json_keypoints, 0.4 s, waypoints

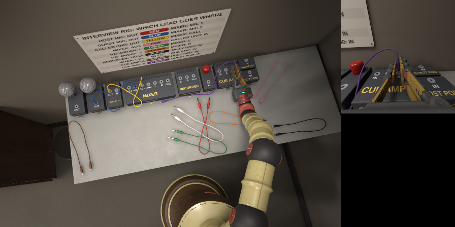R 866 -62 85, 95 29 -6, 29 -96 0, 11. Base. Camera 327 219 1294, 21 3 -98, 11 -99 -1
{"arm": {"points": [751.0, -97.0, 92.6, 861.1, -47.5, 85.1, 870.0, -76.8, 85.0]}, "base": [0.0, 0.0, 0.000]}

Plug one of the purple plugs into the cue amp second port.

{"arm": {"points": [749.3, -96.4, 82.7, 860.9, -52.1, 73.2, 866.7, -71.4, 73.1]}, "base": [-0.1, 0.1, 0.000]}
